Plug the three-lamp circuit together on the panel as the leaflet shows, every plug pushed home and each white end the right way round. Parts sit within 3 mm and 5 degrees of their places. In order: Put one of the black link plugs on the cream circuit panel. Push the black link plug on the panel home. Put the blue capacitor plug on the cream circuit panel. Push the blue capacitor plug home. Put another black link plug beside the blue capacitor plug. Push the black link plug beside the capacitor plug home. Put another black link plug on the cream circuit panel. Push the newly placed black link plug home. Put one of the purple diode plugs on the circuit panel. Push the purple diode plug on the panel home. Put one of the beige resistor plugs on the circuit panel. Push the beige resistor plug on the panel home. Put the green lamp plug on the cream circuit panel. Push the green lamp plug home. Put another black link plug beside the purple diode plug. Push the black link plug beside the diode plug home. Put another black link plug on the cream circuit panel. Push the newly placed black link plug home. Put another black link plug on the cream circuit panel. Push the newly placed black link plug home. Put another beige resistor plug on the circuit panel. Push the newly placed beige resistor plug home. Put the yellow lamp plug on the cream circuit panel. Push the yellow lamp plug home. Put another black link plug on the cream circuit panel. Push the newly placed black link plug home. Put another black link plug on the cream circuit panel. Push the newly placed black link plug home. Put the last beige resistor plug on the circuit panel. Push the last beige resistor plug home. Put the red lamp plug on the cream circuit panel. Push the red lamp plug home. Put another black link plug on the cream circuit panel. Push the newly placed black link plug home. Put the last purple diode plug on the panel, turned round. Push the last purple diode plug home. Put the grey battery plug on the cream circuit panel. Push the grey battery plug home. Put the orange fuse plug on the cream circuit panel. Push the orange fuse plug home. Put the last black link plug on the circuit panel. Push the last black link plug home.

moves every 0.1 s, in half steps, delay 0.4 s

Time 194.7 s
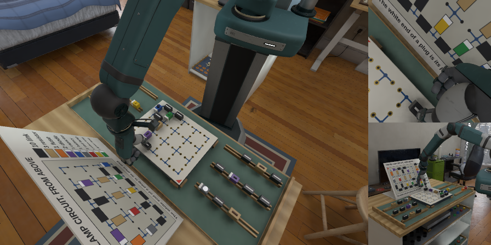C556 R475630314534579550455561435021t515539625i523574599m505576605e511515360

R500518498t500501499
R500520500t500503498
R500520502
R500520502t501507497
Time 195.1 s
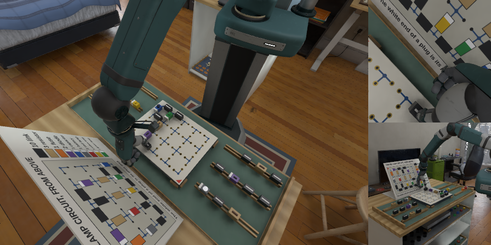C556 R474632314534580550455561435022t515538625i523574599m505576605e511517360

R500520502t502511496
R500522500t503516494
Rt504520493
R500518500t505523492
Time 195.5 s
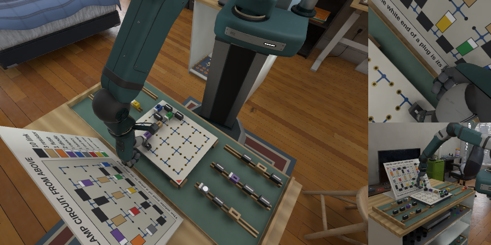C556 R474634314534580550455561435023t514537624i523574599m505576605e511518360

hold
Rt504523492
Rt504523491
hold
